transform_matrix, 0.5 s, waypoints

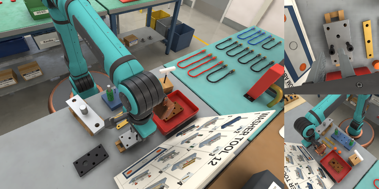R 708 65 84, -1 0 -100, -100 -9 0, 26. Camera 892 -63 575, -51 37 -77, 52 85 6
matrix: 0.085 -0.996 -0.005 0.708 -0.996 -0.085 0.004 0.065 -0.005 0.005 -1.000 0.084; gripper: 0.026

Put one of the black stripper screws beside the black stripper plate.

matrix: 0.085 -0.996 -0.004 0.707 -0.996 -0.085 0.005 0.067 -0.005 0.004 -1.000 0.079; gripper: 0.022
